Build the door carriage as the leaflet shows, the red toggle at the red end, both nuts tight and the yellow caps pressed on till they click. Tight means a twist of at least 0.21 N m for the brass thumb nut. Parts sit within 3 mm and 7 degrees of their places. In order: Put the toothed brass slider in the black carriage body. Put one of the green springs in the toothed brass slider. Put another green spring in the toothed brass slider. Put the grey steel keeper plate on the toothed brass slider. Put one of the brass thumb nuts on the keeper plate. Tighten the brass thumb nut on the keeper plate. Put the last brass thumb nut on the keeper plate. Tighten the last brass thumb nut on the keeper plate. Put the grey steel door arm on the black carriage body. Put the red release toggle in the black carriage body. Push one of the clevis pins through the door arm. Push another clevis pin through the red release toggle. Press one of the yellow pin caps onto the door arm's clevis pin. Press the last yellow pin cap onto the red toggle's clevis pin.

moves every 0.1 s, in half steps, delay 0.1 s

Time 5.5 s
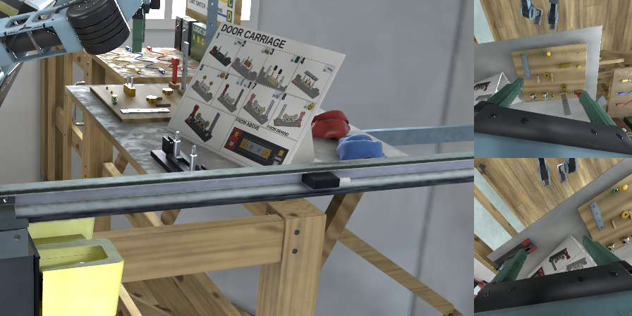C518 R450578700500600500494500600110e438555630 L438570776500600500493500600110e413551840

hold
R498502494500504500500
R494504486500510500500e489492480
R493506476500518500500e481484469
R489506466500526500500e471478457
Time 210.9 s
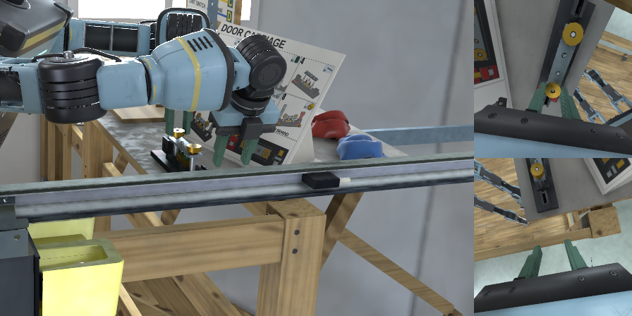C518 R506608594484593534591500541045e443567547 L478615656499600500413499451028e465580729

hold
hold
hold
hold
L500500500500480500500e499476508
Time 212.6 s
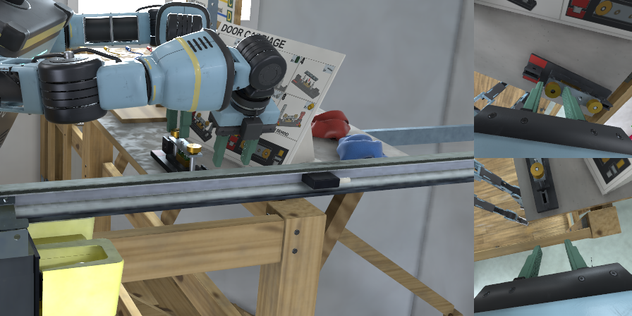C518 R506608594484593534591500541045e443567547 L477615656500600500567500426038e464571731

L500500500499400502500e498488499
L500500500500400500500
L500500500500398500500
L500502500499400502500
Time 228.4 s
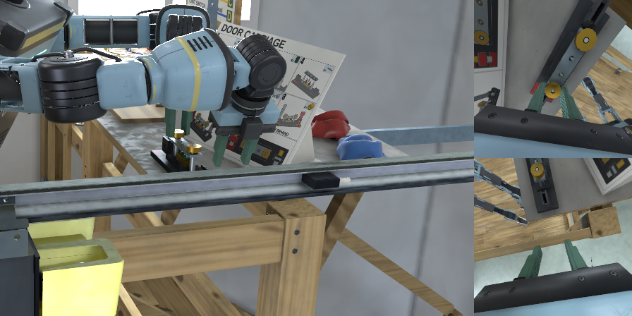C518 R506608594484593534591500541045e443567547 L478616656499600500418499443029e464574731

hold
hold
L500502500500498500515
L500502500500498500509
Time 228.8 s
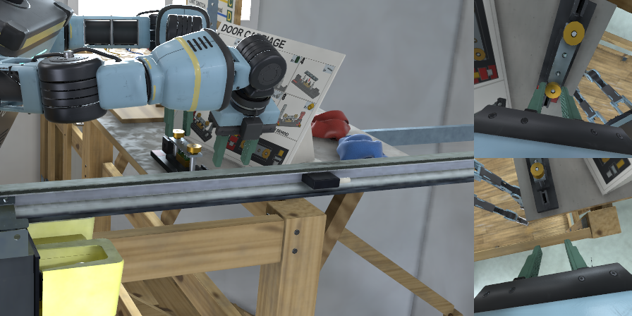C518 R506608594484593534591500541045e443567547 L478616656499600500413499451030e464574731

hold
L501498498500500500500
hold
L500500500
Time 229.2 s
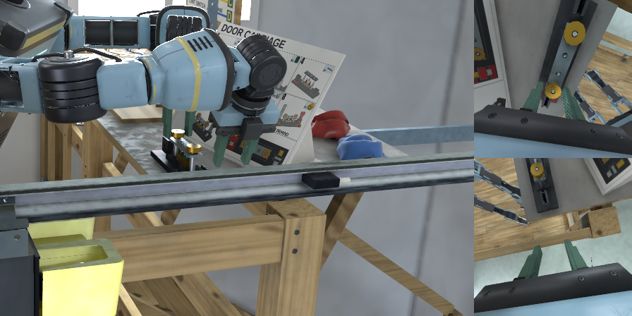C518 R506608594484593534591500541045e443567547 L478616656499600500413499451038e464574730

hold
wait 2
L500500500500480500500
L500500500500456500500e500492500
L500500500500430500500
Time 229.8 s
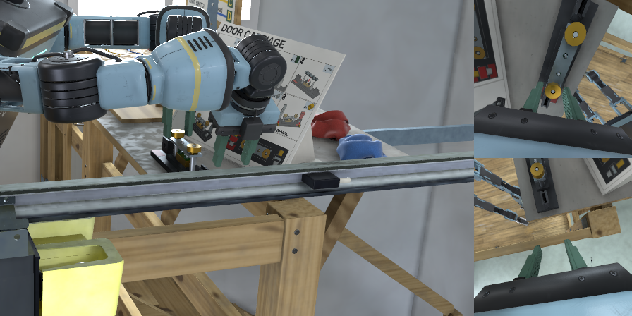C518 R506608594484593534591500541045e443567547 L478616656499600500419499442038e464574731

L500498500500410500500
L500498500500400500500e499494502
L500500500500398500500
L500500500502400501500
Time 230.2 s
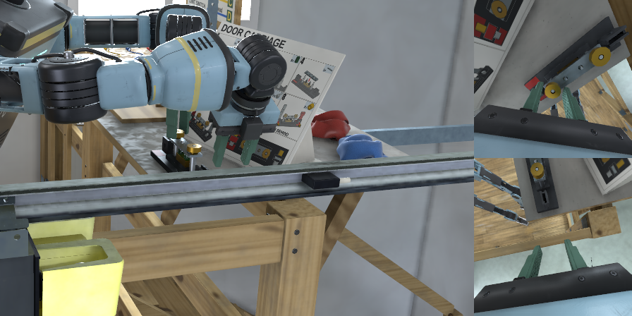C518 R506608594484593534591500541045e443567547 L478616656500600499472499404038e464573731

L500500500501400503500e499494502
L500502500500400500500
L500502500500400500500
L500500500500400500500e499492504
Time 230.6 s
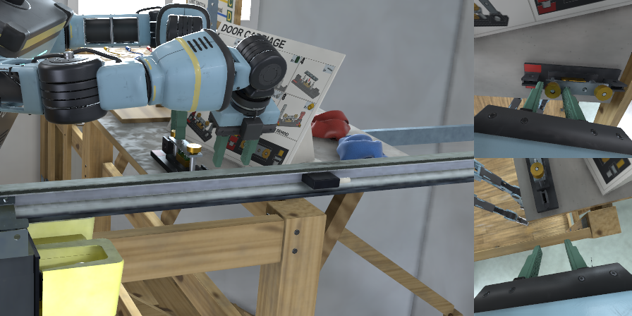C518 R506608594484593534591500541045e443567547 L477616656500600499535500406038e464572731

L500498500500398500500
L500498500500398500500
L500500500499400502500e499494504
L500500500499400502500
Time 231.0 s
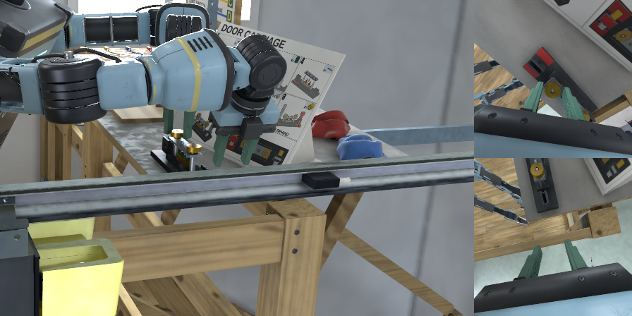C518 R506608594484593534591500541045e443567547 L477616656500600499590499456038e464571731

L500500500502400501500
L500500500502400501500e499488497
L500500500500400500500
L500500500500398500500
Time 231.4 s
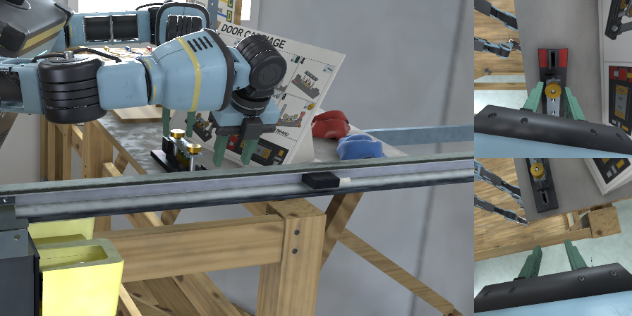C518 R506608594484593534591500541045e443567547 L477616655500600500596500528038e464569731

L500502500499400502500
L500500500500400500500e499490504
L500500500500400500500
L500500500500400500500
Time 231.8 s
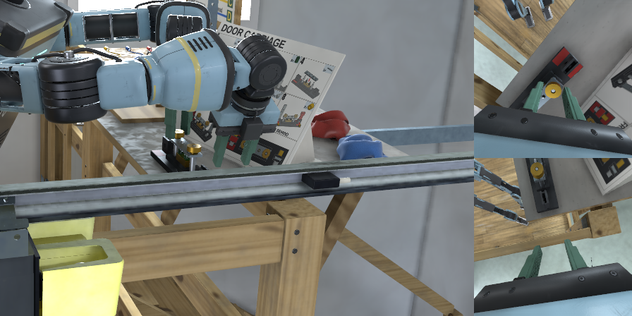C518 R506608594484593534591500541045e443567547 L478616655500600500551500586038e463567731

L502496501500398500500e497486503
L499500502499400502500
L500500500499400502500
L500502500500398500500e498488499
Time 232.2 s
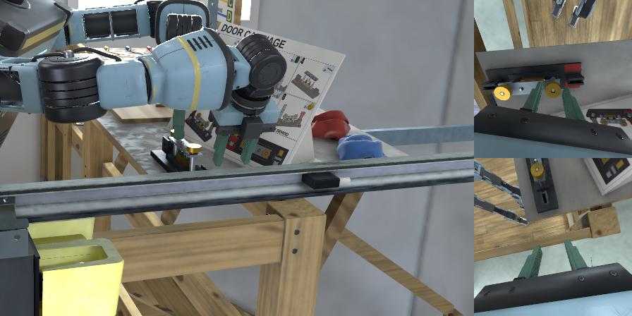C518 R506607594485593535591500541045e443567547 L478615656500600500479500598038e463565732

L501498498500402500500
L500500500500420500500
L500502500500444500500
L500500500500470500500
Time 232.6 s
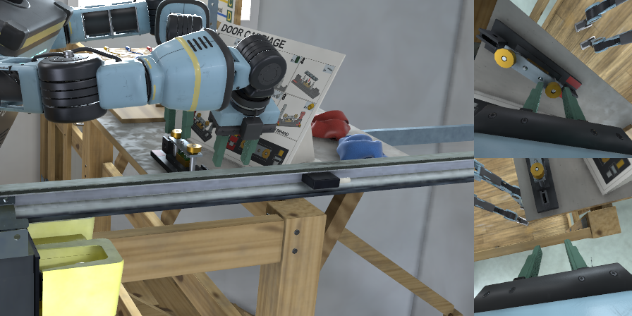C518 R506608594484593534591500541045e443567547 L478616656500600500418500558038e463563732

hold
L500500500
hold
hold
hold
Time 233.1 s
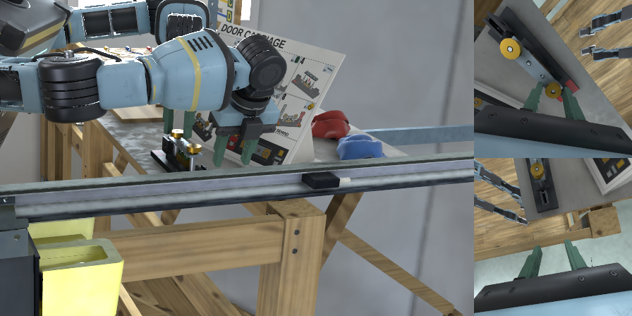C518 R506608594484593534591500541045e443567547 L478616656500600500414500551038e463563732

hold
L500498500
L500496500500500500497
hold
L500500500500500500497
hold
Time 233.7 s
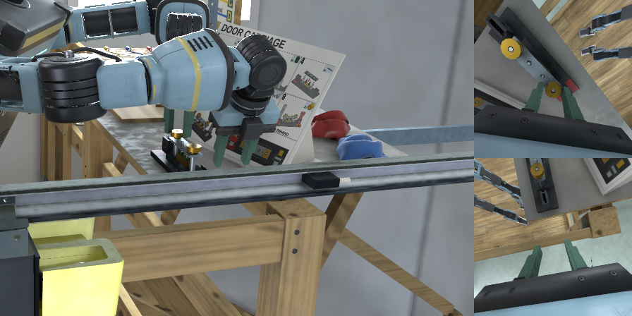C518 R506608594484593534591500541045e443567547 L478615656500600500414500551032e463563732

L500500500500500500497
hold
L500500500500500500497
hold
L501500498500500500497
L501500498500500500497
L501500498500500500497
L500500500500500500497
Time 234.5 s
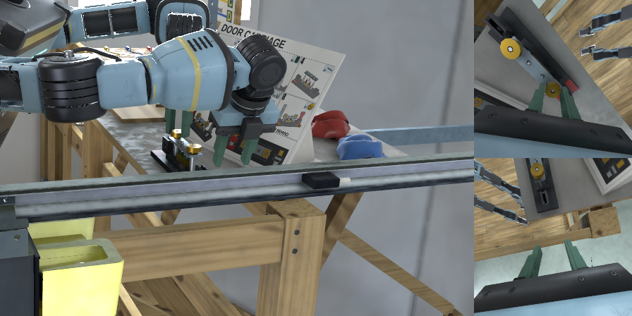C518 R506608594484593534591500541045e443567547 L478615656500600500414500551028e463563731

L500500500500500500497
L500500500500502500497
L501500498500520500497
L501500498500544500497
L501500498500570500497e500500500
L501500498500590500497
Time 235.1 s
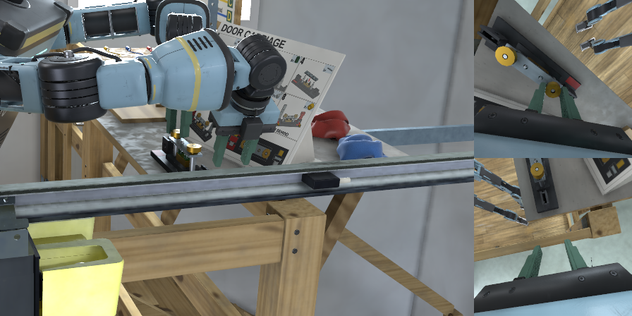C518 R506608594484593534591500541045e443567547 L478615656500600500427500568028e463564731

L501500498498600499497
L501500498498602499497
L501500498500602500500e501510503
L501502498500600500500
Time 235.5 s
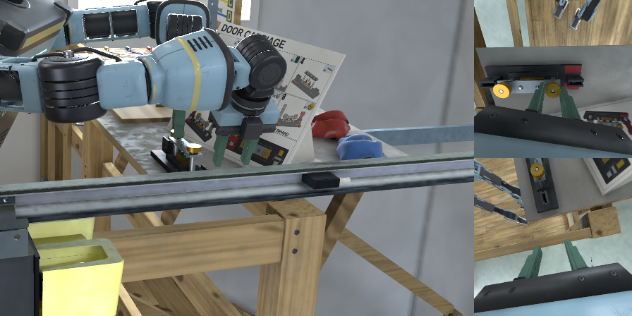C518 R506608594484593534591500541045e443567547 L478615655500600500491500600028e463566731

L501502498500600500497
L501502498498602499497e501504498
L501502498498602499497
L500500500498600499500
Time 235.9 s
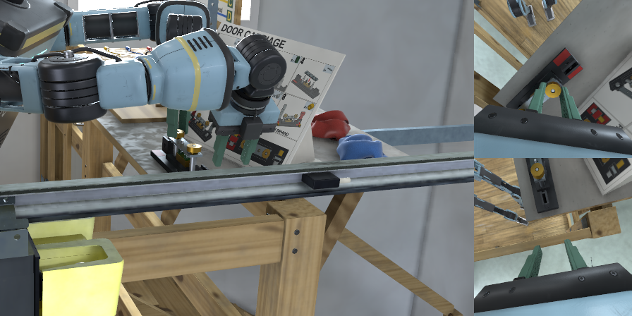C518 R506608594484593534591500541045e443567547 L477615655500600500562500579028e463567731

L500500500500600500500
L498500499500600500500e501504496
L500500500500600500500
L501500498498602499500
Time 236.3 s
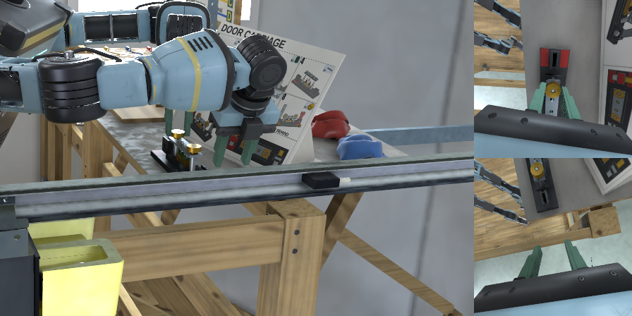C518 R506608594484593534591500541045e443567547 L477615656500600500600500507028e464569731

L501500498498602499497
L501500498498600499500e501504498
L501500498499600497500
L501500498499600497500
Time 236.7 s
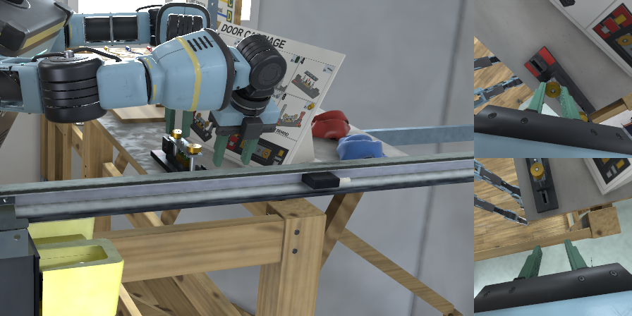C518 R506608594484593534591500541045e443567547 L477616656499600499583500445028e464571731

L501500498498600499500
L499500497498602499500e500502500
L501500498498602499500
L501500498498602499500
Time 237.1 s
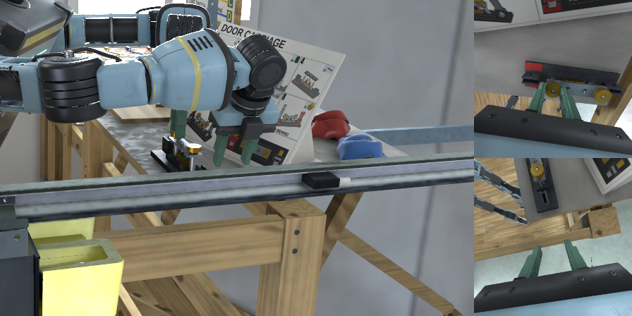C518 R506608594484593534591500541045e443567547 L477616656499600500524500403028e464572731

L501500498498600499500
L501500498498600499497e501500498
L501500498498600499497
L501500498498598499497
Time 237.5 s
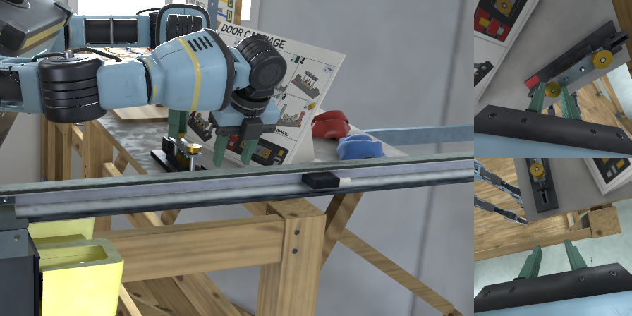C518 R506608594484593534591500541045e443567547 L478616656499600500443500418028e464573731

L501500498498580499500
L501500498498558499500
L501500498498532499500
hold
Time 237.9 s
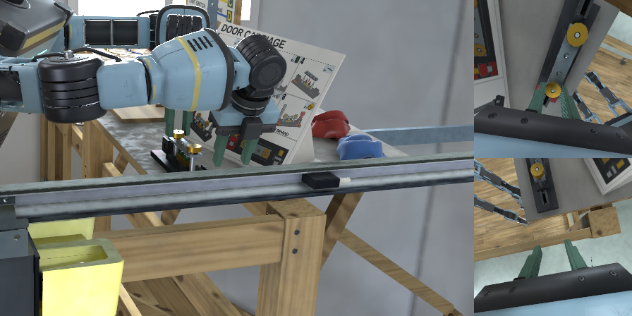C518 R506608594484593534591500541045e443567547 L478616656499600500414499449028e464574730

hold
L501500498500498500515
L501500498500498500510
hold
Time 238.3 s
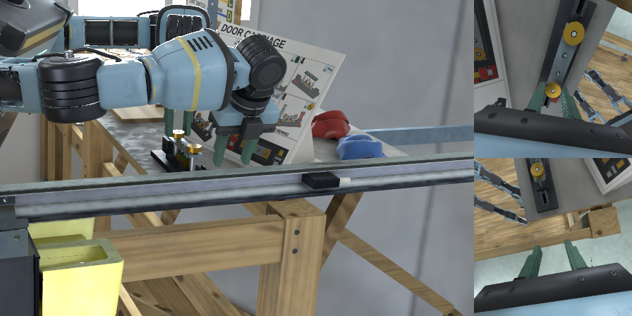C518 R506608594484593534591500541045e443567547 L478616656499600500413499451038e464574730

L499500502500500500500
L499500502
hold
hold
L500500500500478500500
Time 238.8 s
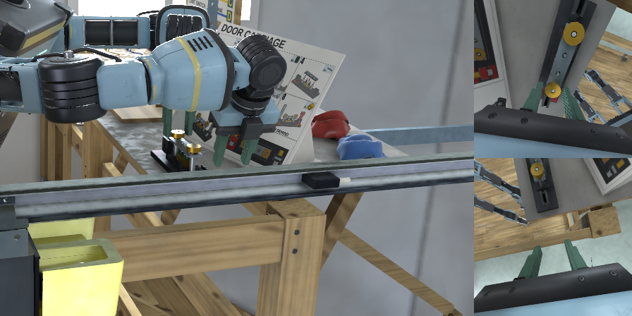C518 R506608594484593534591500541045e443567547 L478616656500600500413500451038e464574730

L500502500500454500500e499492502
L500502500500430500500
L500500500500412500500
L500500500500402500500
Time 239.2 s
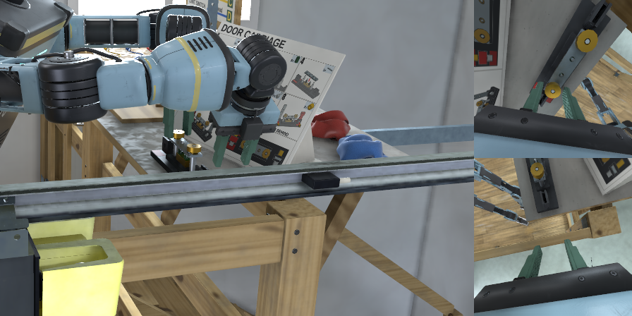C518 R506608594484593534591500541045e443567547 L478616656500600500432500427038e464573731

L500500500500400500500e499492502
L500500500499398502500
L500498500499400502500
L500500500500400500500e499494502
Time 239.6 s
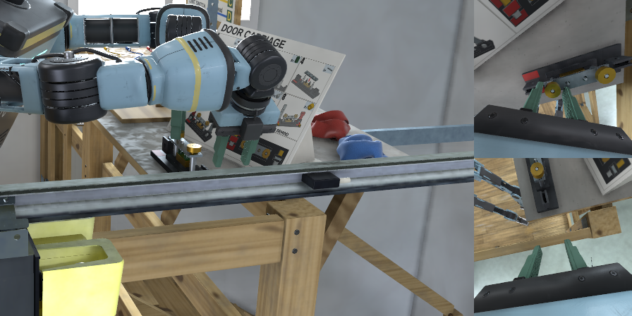C518 R506608594484593534591500541045e443567547 L477616656499600499499499400038e464572731

L500500500502400501500
L500500500502400501500
L500500500500400500500e499492504
L500500500500400500500
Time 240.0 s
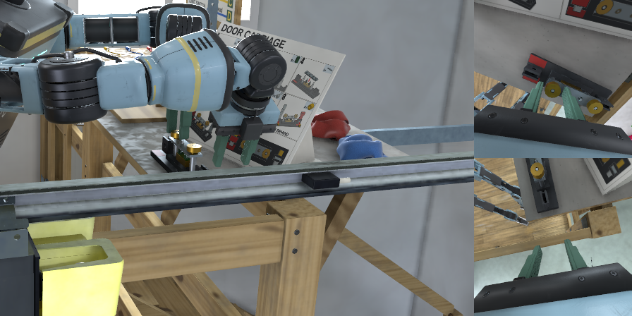C518 R506608594484593534591500541045e443567547 L477616656500600499567500426038e464572731

L500498500499398502500
L500498500499400502500e499488497
L500500500500400500500
L500500500500400500500
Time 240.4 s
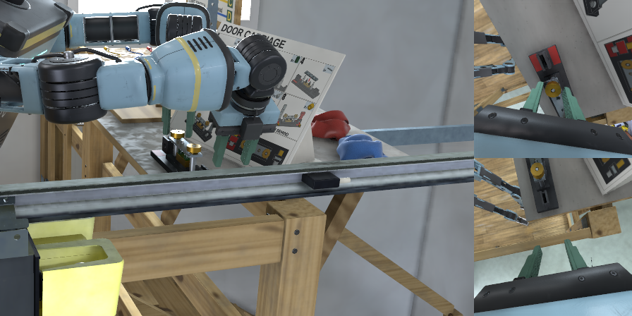C518 R506608594484593534591500541045e443567547 L477616655500600499600500491038e464570731

L500502500499398502500
L500500500500398500500e499492502
L500500500502400501500
L500500500501400503500
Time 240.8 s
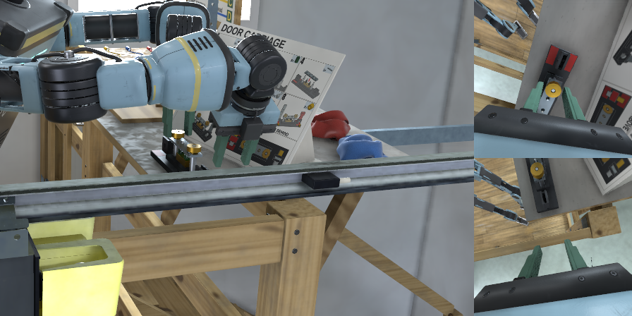C518 R506608594484593534591500541045e443567547 L477616655500600499579500562038e464568731

L500500500499400502500e498488499
L500500500500400500500
L498498499500400500500
L498502499500398500500
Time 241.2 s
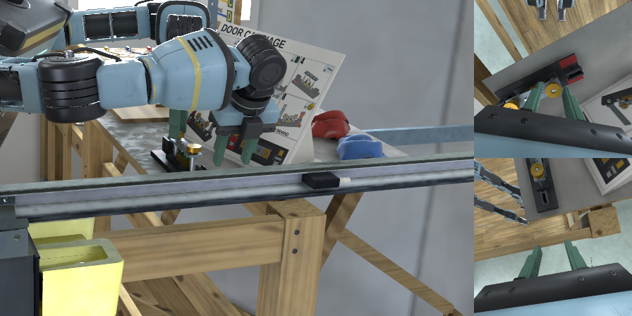C518 R506608594484593534591500541045e443567547 L478616655500600500507500600038e463566731

L500500500500398500500e497484501
L502500501500400500500
L500500500500404500500
L500500500499420502500
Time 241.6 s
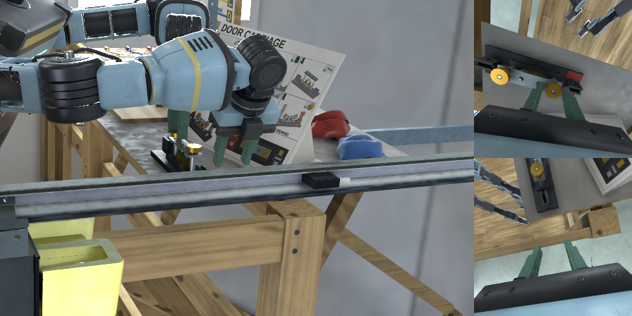C518 R506608594484593534591500541045e443567547 L478616655500600500445500583038e463564731

L500500500499442502500
L502500501500468500500
hold
hold
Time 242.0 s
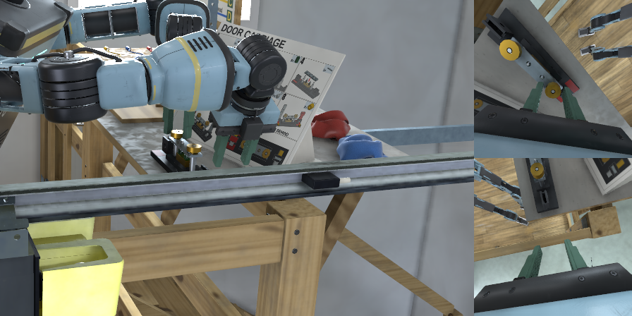C518 R506608594484593534591500541045e443567547 L478616655500600500414500551038e463563731

L500500500500502500497
hold
L500500500500500500497
hold
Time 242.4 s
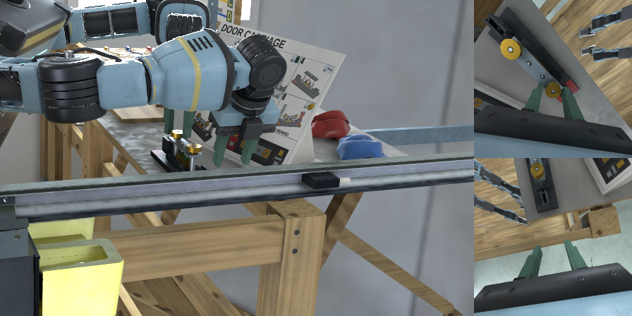C518 R506608594484593534591500541045e443567547 L478616655500600500414500551035e463563731

L500500500500500500497
hold
L500500500500500500497
hold
L500500500500500500497
L500500500500500500497
L501500498500500500497
L501500498500500500497
L500500500500500500497
L500500500500504500497
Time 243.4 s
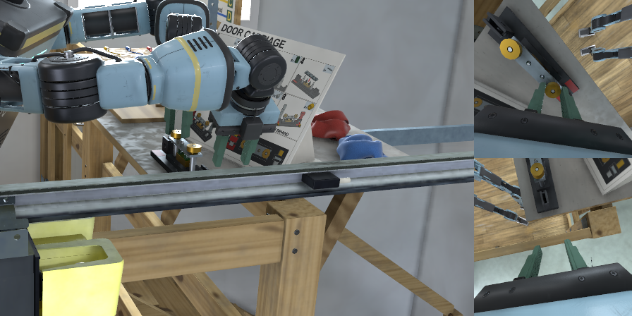C518 R506608594484593534591500541045e443567547 L478616656500600500414500551029e463563731

L501500498500520500497
L501500498500542500497e500500500
L501500498500570500500
L500500500500592500500
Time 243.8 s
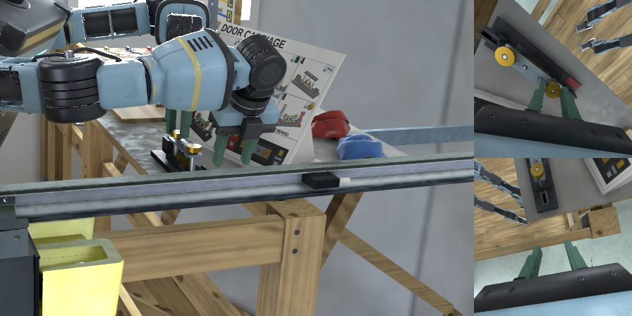C518 R506608594484593534591500541045e443567547 L478616655500600500427500568029e463564731

L500500500498600499500e501510503
L501500498498602499500
L501500498498602499500
L501500498500602500500e501504496
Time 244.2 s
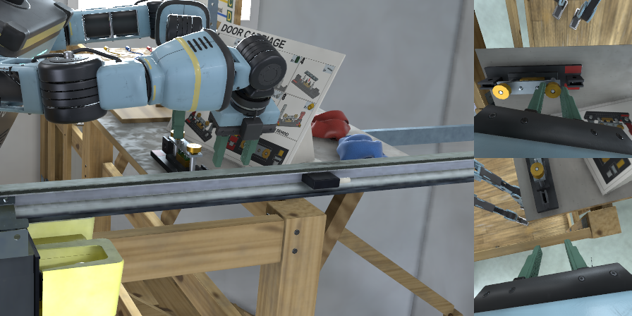C518 R506608594484593534591500541045e443567547 L477616655500600500502500600029e463567731

L501500498500602500500
L501500498498602499500
L501500498498602499497
L501500498498602499500e501504498
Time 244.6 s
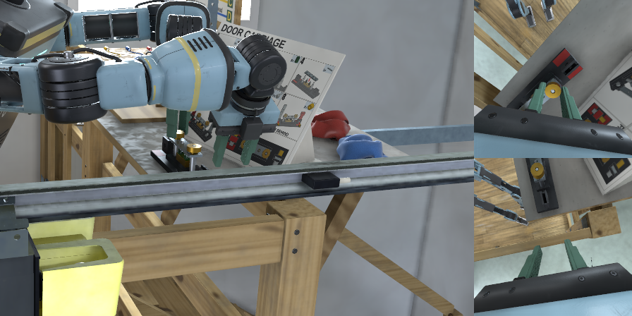C518 R506608594484593534591500541045e443567547 L477616656500600500563501578029e464568731

L501500498498600499500
L501500496498602499497
L501500498498602499500
L499500497498602499500e501504498
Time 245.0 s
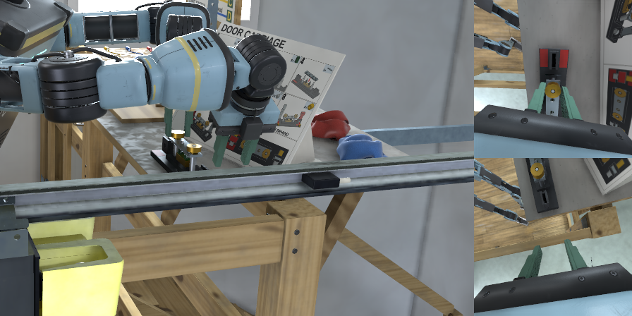C518 R506608594484593534591500541045e443567547 L477616656499600499599501514029e464569731

L499502497501602498500
L499502497501598498497
L500502500500580500500
L500502500500560500497
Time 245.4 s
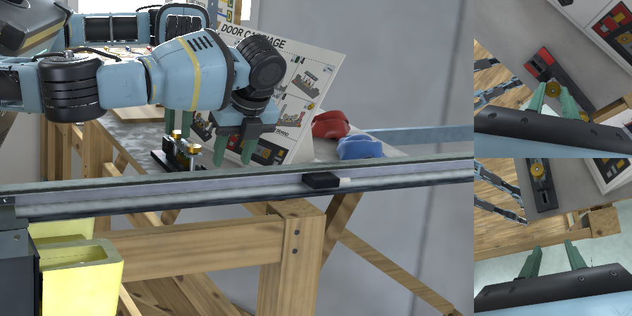C518 R506608594484593534591500541045e443567547 L477616656500600500583500445029e464571731

L500502500500532500497
L500502500500510500497
L500502500500502500497
L500502500500500500497
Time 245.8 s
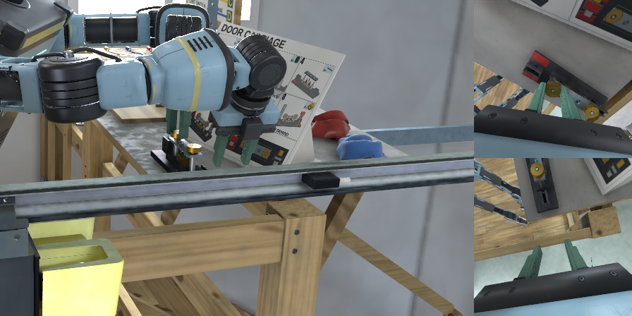C518 R506608594484593534591500541045e443567547 L477616656500600500570500429029e464572731

L500502500500500500490
L500502500500506500490
L500500500500514500490
L501500498500518500500e499496502
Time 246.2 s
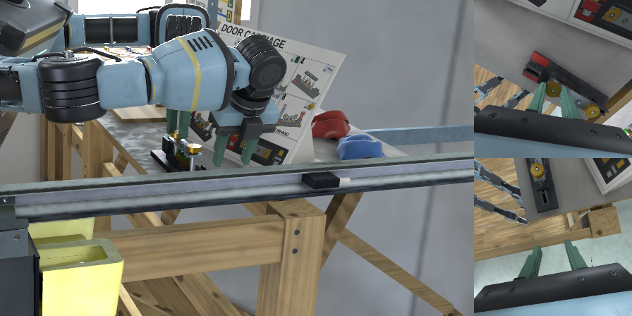C518 R506608594484593534591500541045e443567547 L477616656500600500568500427028e464572731

L503500499500520500500
L502500501498520499500
L502500501498518499500
L500500500500518500500
